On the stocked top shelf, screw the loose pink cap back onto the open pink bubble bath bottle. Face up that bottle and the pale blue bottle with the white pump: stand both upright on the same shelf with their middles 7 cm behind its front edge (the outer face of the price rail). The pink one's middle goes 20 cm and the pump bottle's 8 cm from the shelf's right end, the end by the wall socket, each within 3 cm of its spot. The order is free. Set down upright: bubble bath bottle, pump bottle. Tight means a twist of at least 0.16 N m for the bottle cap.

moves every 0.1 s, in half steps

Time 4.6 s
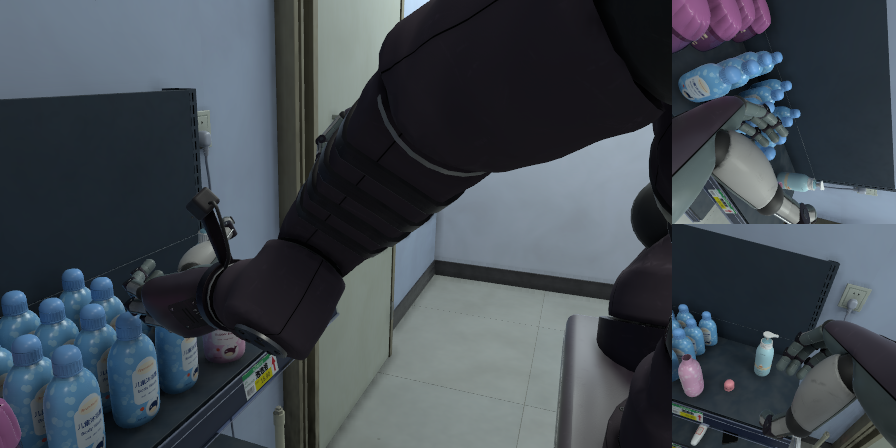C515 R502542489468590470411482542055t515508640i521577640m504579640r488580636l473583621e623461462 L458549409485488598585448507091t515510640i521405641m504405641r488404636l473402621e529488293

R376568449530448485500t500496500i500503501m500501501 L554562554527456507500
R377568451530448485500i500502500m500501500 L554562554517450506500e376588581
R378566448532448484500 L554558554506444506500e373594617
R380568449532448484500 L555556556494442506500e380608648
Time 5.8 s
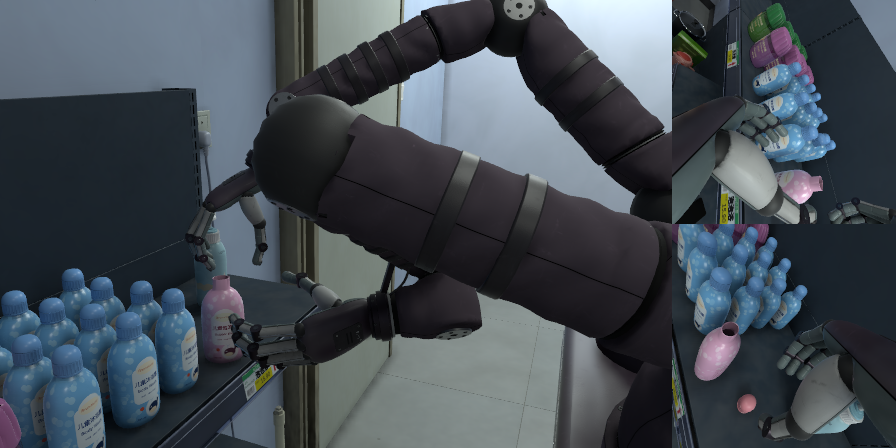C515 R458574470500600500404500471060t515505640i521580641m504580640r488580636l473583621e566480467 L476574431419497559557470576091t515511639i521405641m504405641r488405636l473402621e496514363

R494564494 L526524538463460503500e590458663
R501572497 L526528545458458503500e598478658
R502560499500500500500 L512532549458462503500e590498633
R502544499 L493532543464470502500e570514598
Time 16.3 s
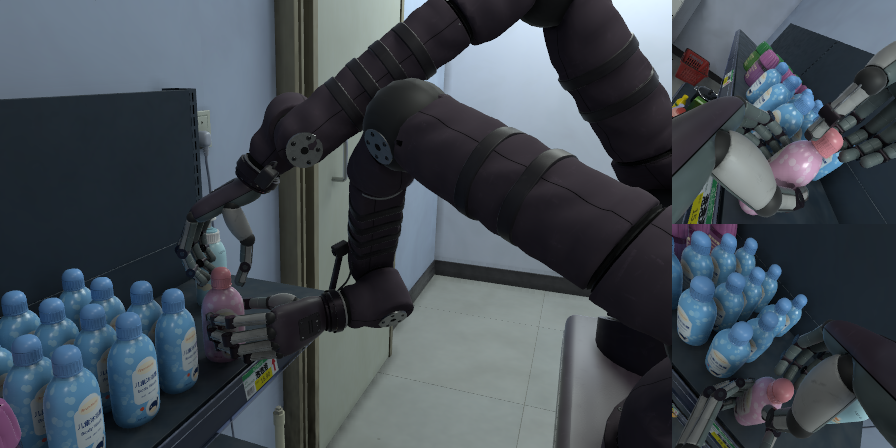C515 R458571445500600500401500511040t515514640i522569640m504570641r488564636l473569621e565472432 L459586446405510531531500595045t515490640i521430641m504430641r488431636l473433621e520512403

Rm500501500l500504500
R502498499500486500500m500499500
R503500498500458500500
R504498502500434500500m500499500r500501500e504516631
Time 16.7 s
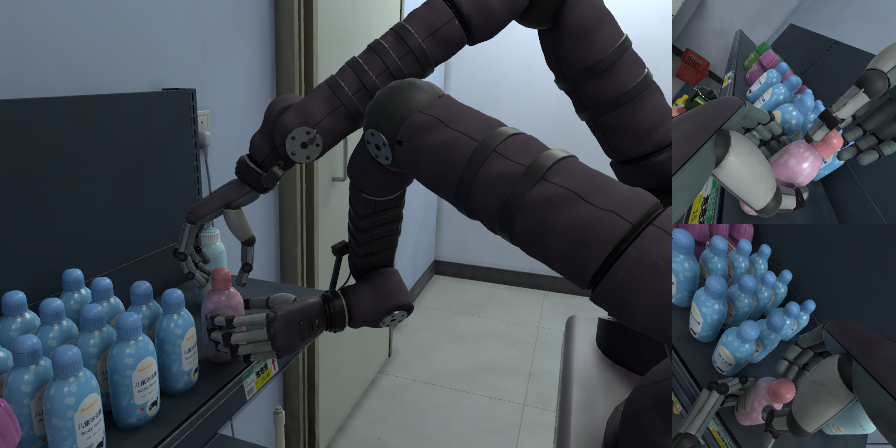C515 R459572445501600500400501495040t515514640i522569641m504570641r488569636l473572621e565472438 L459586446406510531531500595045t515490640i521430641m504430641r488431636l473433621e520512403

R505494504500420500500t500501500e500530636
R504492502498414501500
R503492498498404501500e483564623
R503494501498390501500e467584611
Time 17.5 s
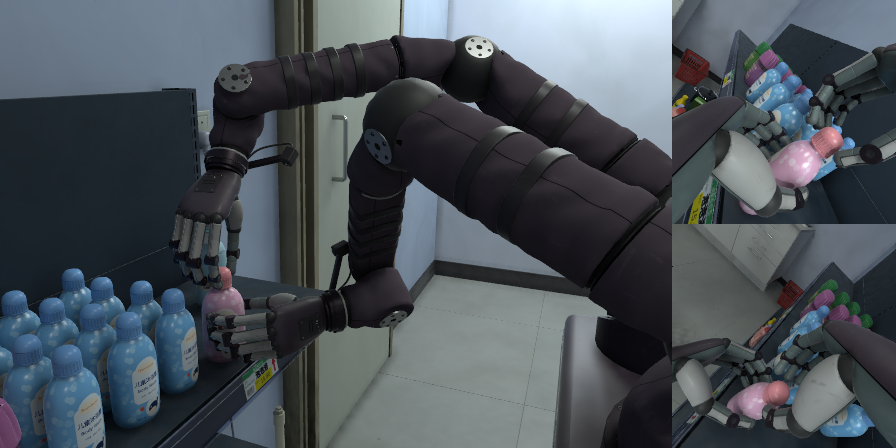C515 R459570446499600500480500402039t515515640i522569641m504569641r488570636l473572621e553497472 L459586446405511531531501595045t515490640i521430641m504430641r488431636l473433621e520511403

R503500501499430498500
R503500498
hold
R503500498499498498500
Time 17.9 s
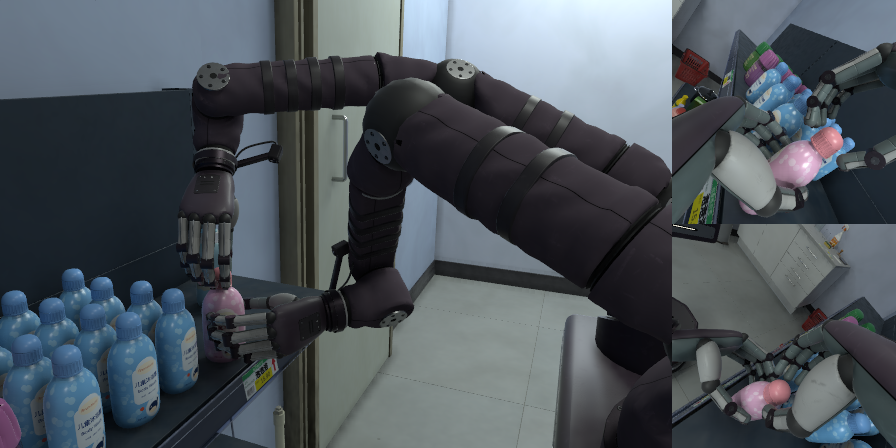C515 R459570447500600500503500400039t515515640i522569641m504569641r488570636l473572621e546505470 L459586446405511531531501595045t515490640i521430641m504430641r488431636l473433621e520511403

hold
hold
R502498496t500501500i499498500m500498500r500499500l500499500
Rt500505500i499494500m500495500r500495500l500495500
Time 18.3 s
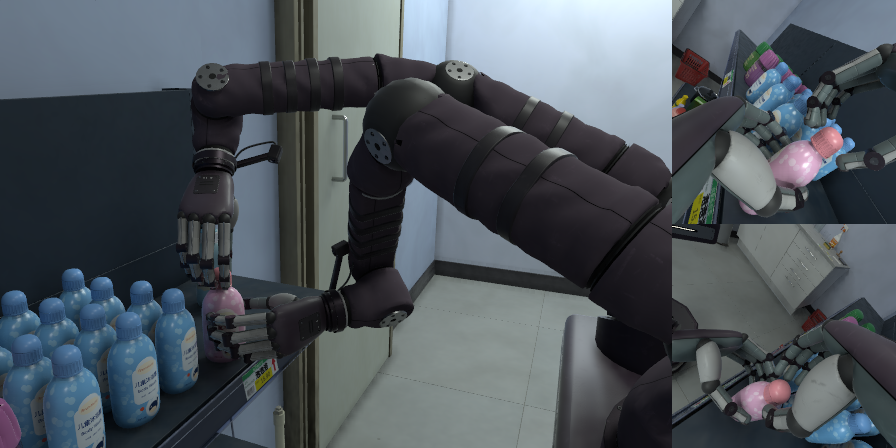C515 R459571447500600499503499400038t515516640i521568641m504568641r488569636l473571621e545506469 L459586446405510531531500595045t515490640i521430641m504430641r488431636l473433621e520511403

Rm500495500
Rt500505500i500494500m500495500r500495500l500495500
Rt500504500i500494500m500495500r500495500l500495500 Lt501481497i499511497r500503499
Rt500504500i500494500m500495500r500495500l500495500
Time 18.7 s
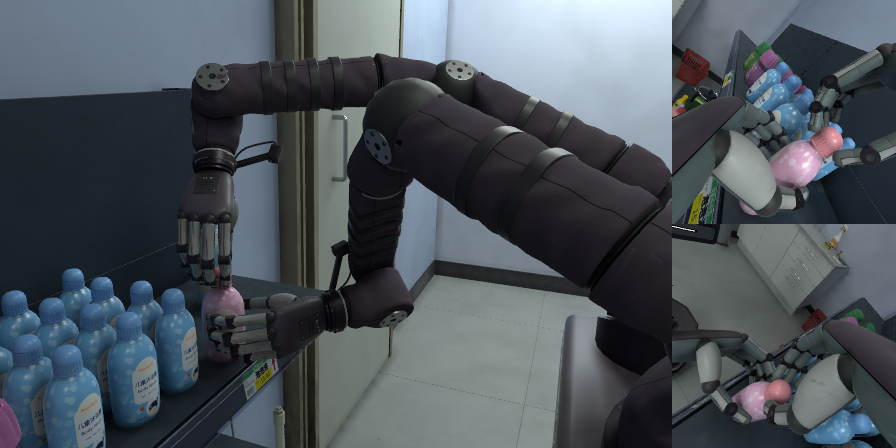C515 R459571447500600499503499400025t515521640i521560641m504561641r488562636l473564621e545506469 L459586446405510531531500595045t516490640i521430641m504430641r488431636l473433621e520511403

Rt500499500i500494500m500494500r500495500l500495500
Rt500502499i500499499m500499499r500493500l500494500
Rt501510498i500496498m500498498l500495500
Rt501519496i500494497m500498498
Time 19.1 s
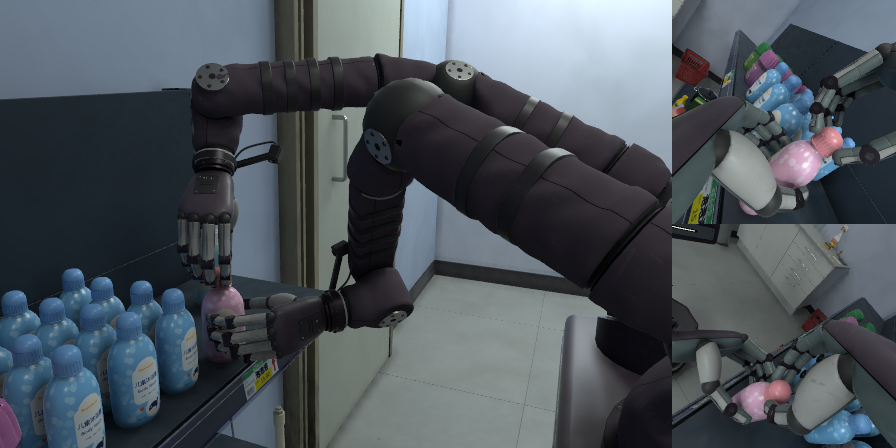C515 R459571447500600499503499400023t515522639i521559641m504560640r488555636l473558621e545506469 L459586446405510531531501595045t516490640i521430641m504430641r488431636l473433621e520511403

Rt501521495i499490496m500495498
Rt501519495
Ri499488496m500492497r500499500l500499500
R502498496500516500500
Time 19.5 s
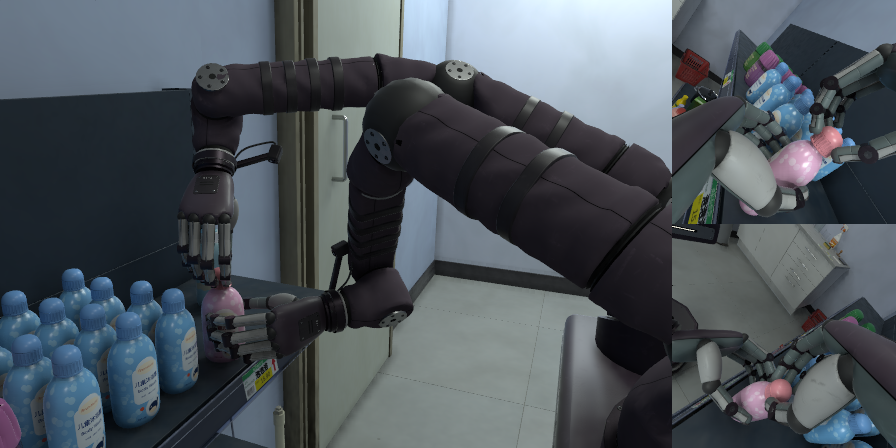C515 R459571447500600499502499400021t515524639i521558641m503560641r488554636l473557621e545506469 L459586446405510531531500595045t516490640i521430641m504430641r487431636l473433621e520511403

R502498496500542500500
R502498496501574502500i499489496
R501498495501600502500
R501498495500616500500
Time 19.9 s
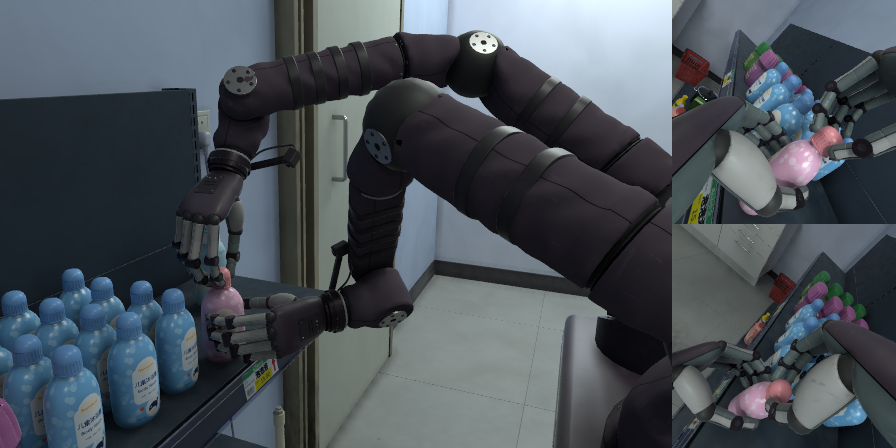C515 R459571446500600500455500411021t514523639i521558640m503560640r488554636l473556621e554495473 L459586446405510531531501595045t516490640i521430641m504430641r487431636l473433621e520511403

R501498495500622500500
R501500495501616502500 Lt499481497m501507497
R500500496501602502500
R501500497501592502500
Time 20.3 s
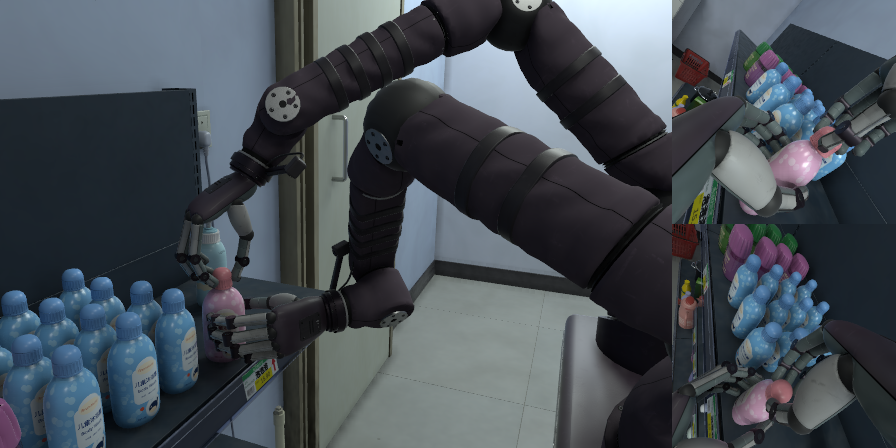C515 R459571446501600499408501461021t514523639i521558640m503560640r488554636l473556621e564478460 L459586446405510531531500595045t516490640i521430641m504430640r487431636l473433621e520512403

R501500497501584502500
R501500497503578501500
R501496497503558501500
R501496497503532501500
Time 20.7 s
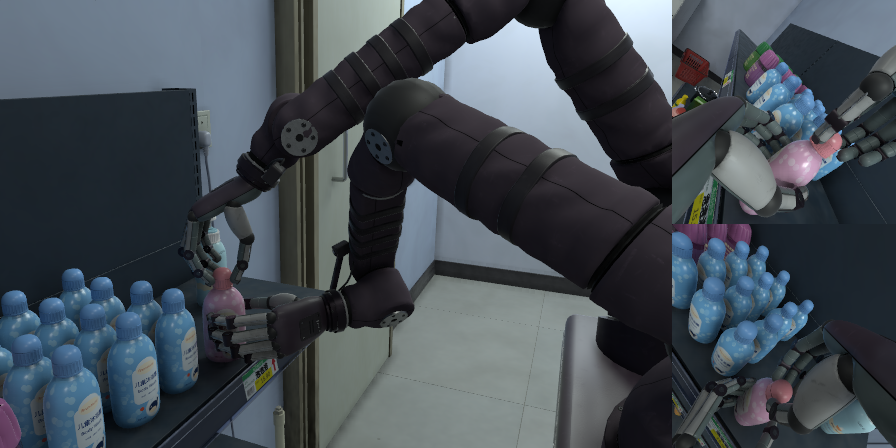C515 R458571445500600499400500501021t514524639i521558640m503560640r488554636l473556621e565472437 L459586446405510531531500595045t515490640i521430641m504430640r487431636l473433621e520512403

Rt504518495
hold
hold
Rt503517496i499490496m501493497
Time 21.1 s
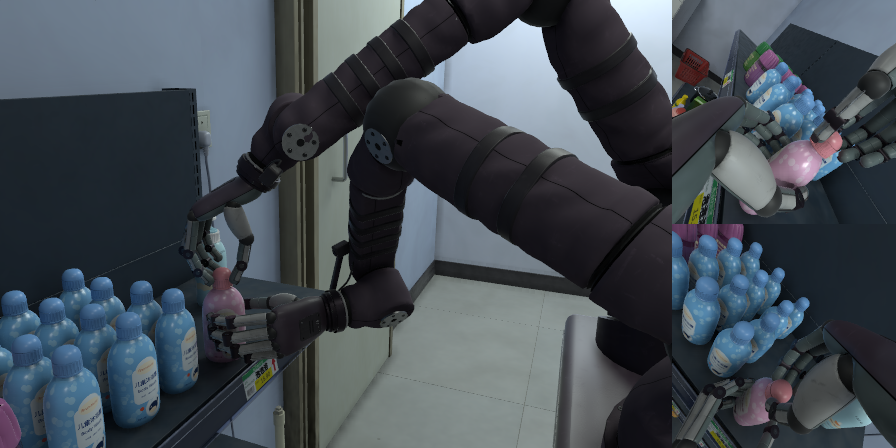C515 R458571446499600499400499506021t515524639i521558640m503560640r488554636l473556621e565472433 L459586446406510531531500595045t515490640i521430641m505430640r487431636l473433621e520511403

R503498498502500499500t501507499i499496499m500497499
Rt500499500i500501500m500501500
Rt500497500i500502500m500502500r500503500l500503500
Rt500496500i500504500m500504500r500505500l500505500
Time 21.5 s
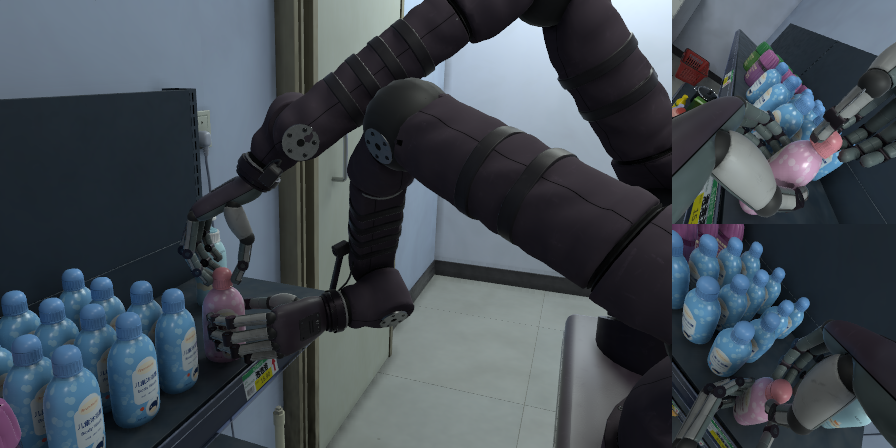C515 R458571446500600500400500506026t514521639i521561641m503563641r488555636l473558621e565472433 L459586446405510531531500595045t515490640i521430641m505430640r487431636l473433621e520511403

Rt500492500i500510500m500508500r500510500l500515500
Rt500494500i500510499m500508499r500510500
Ri500506500m500504500r500511500
Rt501499500i500501500m501500500l500503500
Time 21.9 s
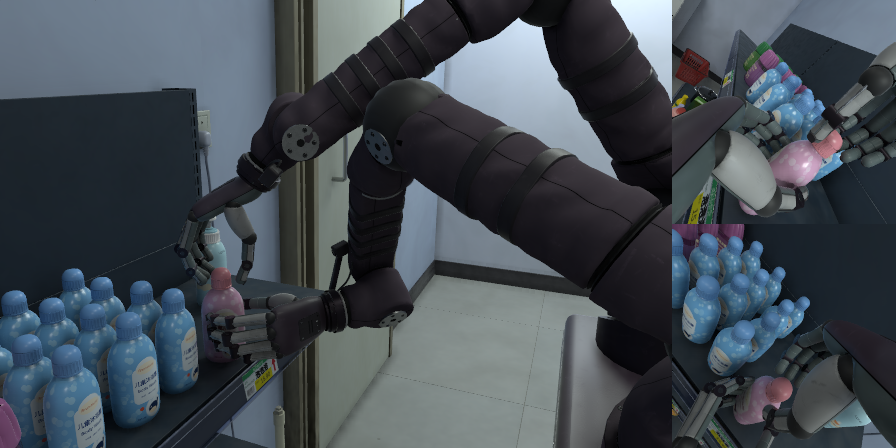C515 R459571446500600500400500506041t514515639i521570641m503571640r488568636l473572621e565472433 L459586446405510531531500595045t516490640i521430641m505430640r487431636l473433621e520512403

R501500497500480500500i500499500
R503500498500452500500e502510596
R504498502500428500500i500499500e501522629
R504494502500414500500
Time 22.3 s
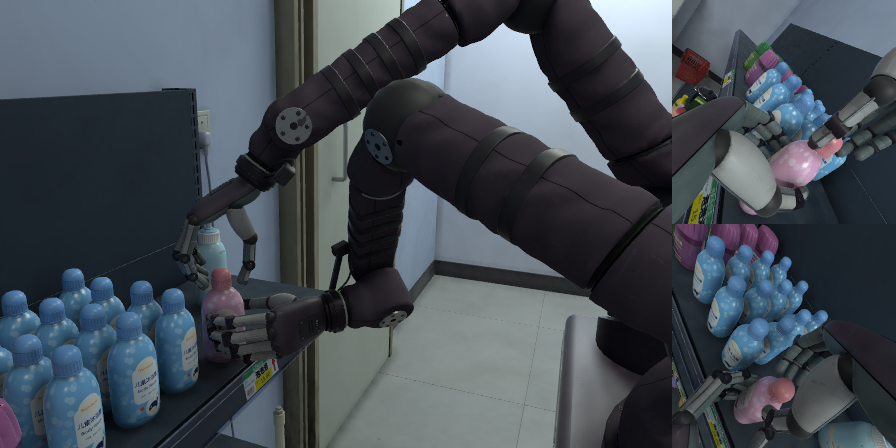C515 R459572445501600501403501475040t515514639i521569640m504570640r488570636l473572621e565473446 L459586446405511531531500595045t515490640i521430641m505430640r487430636l473433621e520511403

R503492501498408501500e489554629
R502492503497396502500e474574619
R502494503497384502500
R502496503496374500500
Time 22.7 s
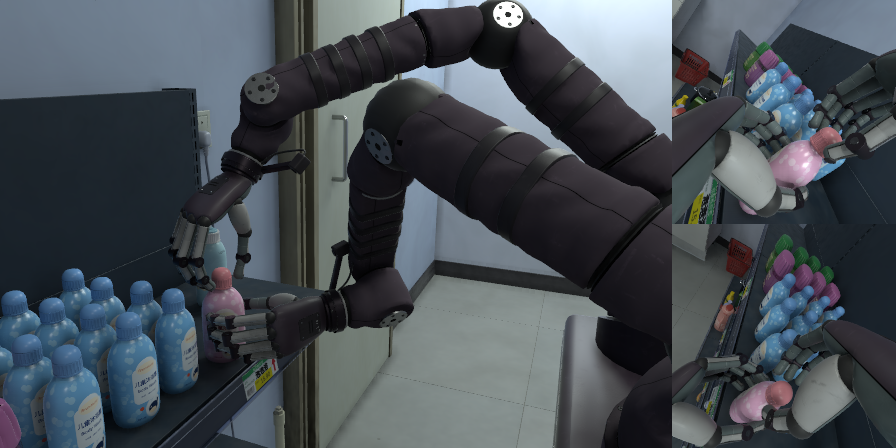C515 R459571446500600501439501420040t515514639i521569641m504570640r488570636l473572621e560484466 L459586446405511531531501595045t515490640i521430641m505430640r487430636l473433621e520511403

R502496503497374499500
R503498505497386499500
R503500505497406499500
R504500502497440499500
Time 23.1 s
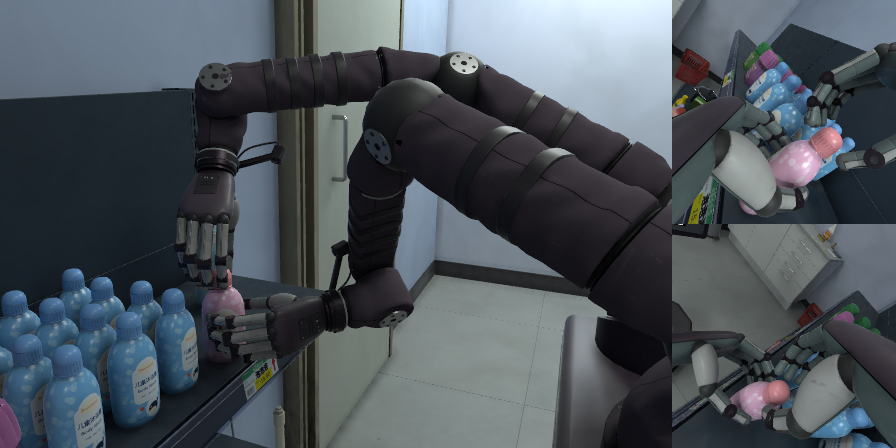C515 R459571447499600500502500400040t515514639i521569641m504570640r488570636l473572621e547503469 L459586446405511531531501595045t515490640i521430641m505430640r487430636l473433621e520511403

R504500500499470498500
hold
hold
R501498497
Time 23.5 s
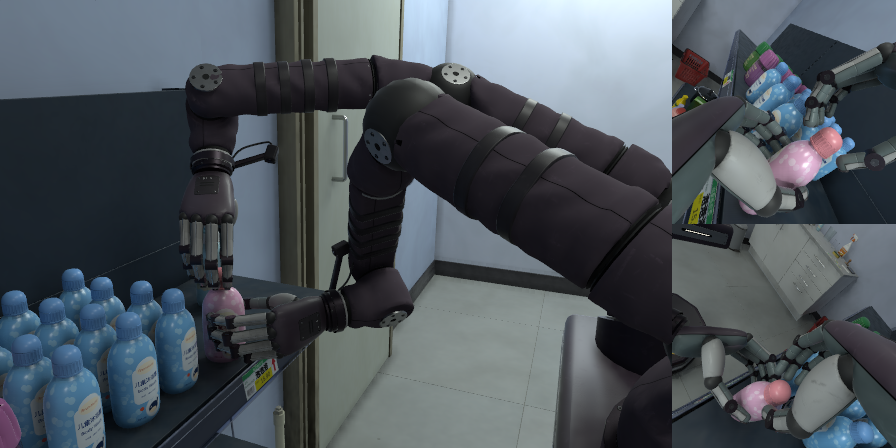C515 R459571447500600500510500401040t515514639i521569641m504570640r488570636l473572621e544507467 L459586446405510531531501595045t515490640i521430641m505430640r487430636l473433621e520511403

hold
hold
Rt500505500i500495500m500495500r500496500l500495500
Rr500495500
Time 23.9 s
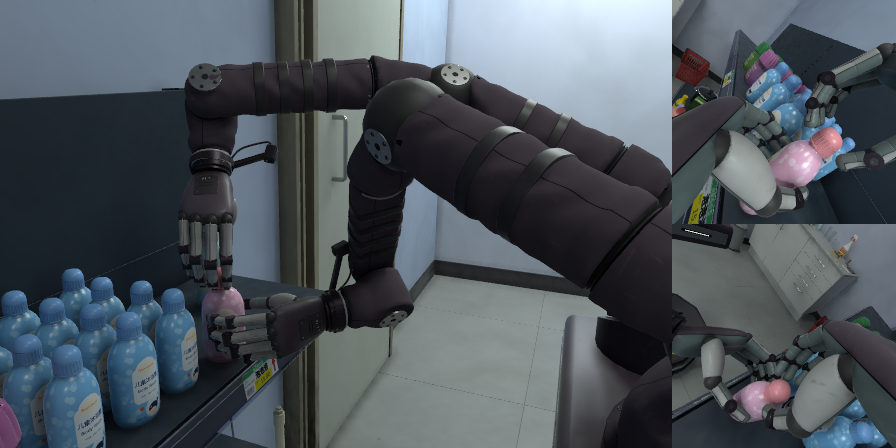C515 R459571447500600500510500401035t515517639i521566641m504567641r488568636l473570621e543507466 L459586446405510531531500595045t515490640i521430641m505430640r487430636l473433621e520511403

Ri500495500m500495500l500495500
Rt500504500i500495500m500495500r500495500l500494500 Lt501481497m500506498
Ri500495500m500495500r500495500l500494500
Rt500504500i500495500m500495500r500495500l500494500
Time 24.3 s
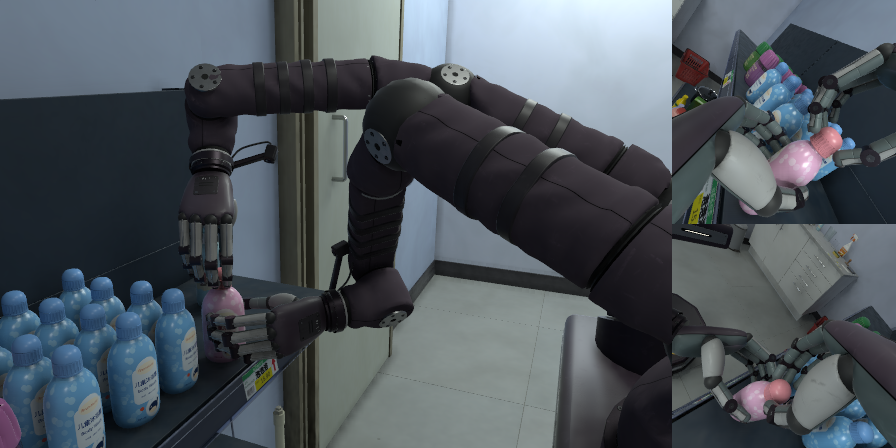C515 R459571447500600500510500401026t515520640i521560641m504561641r488561636l473562621e543507466 L459586446405510531531500595045t516490640i521430641m504430640r487431636l473433621e520511403

Rt500499500i500495500m499500500r500495500l500494500
Rt500506499i500497499m500499499r500495500l500496500
R503498498500504500500t501514497i499495497m500497498
R503498498500520500500t501516497i499494497m500496498
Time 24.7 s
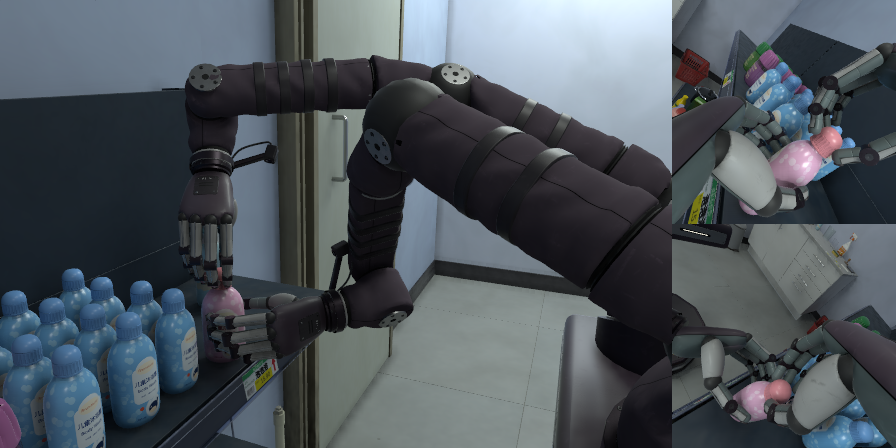C515 R459571447500600500510500400024t515521639i521559641m504561640r488556636l473558621e544507467 L459586446405510531531501595045t516490640i521430641m504430640r487431636l473433621e520511403

R502498496500542500500t501513498
R501498495500570500500i500492498m500494499r500498500l500499500
R501498495501594502500t501512498
R502498496501606502500t502514497i499492498
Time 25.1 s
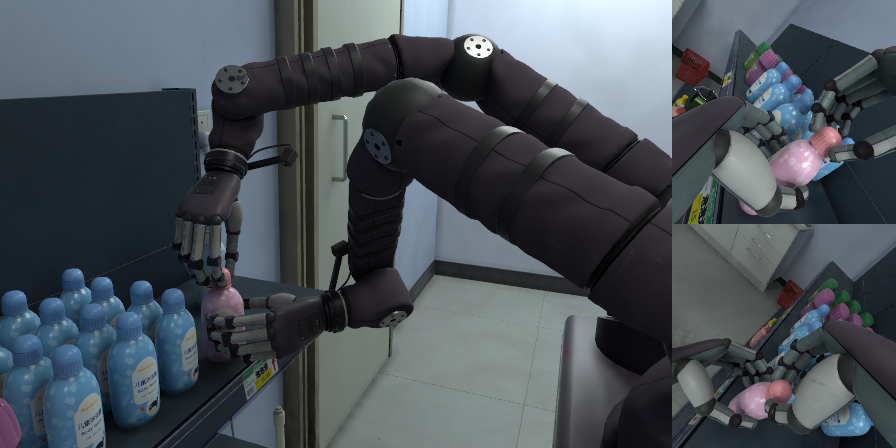C515 R459571446500600500463500407022t514522640i521558640m504560641r488554636l473557621e552496471 L459586446405510531531501595045t516490640i521430641m504430640r487431636l473433621e520511403

R502498496501610502500t502517496i499492497m500494498
R501500497498610501500t503519495i499491496m500493497
R500500496501608502500t503519495i499490496
R500500496501600502500m501493497
